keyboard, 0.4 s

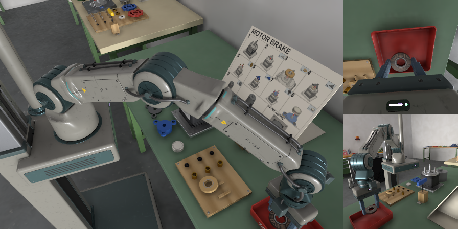R 238 684 285, 0 100 1, 44 0 -90, 57. Base. Camera 737, -6 70 72, 100 8 0

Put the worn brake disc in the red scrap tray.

> f18 w1 x10
